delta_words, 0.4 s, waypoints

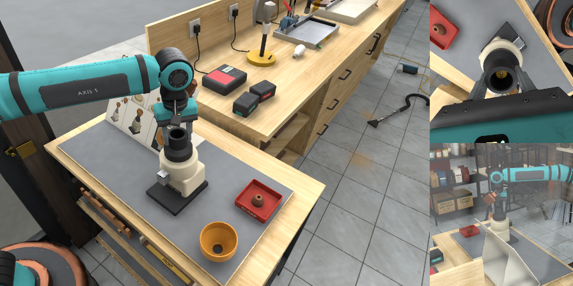R -86 558 605, 0 100 0, -94 0 -34, 57. Camera 807, 3 69 73, 100 -4 0

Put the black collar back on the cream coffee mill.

R left 1 down 1 cw 57 close 9
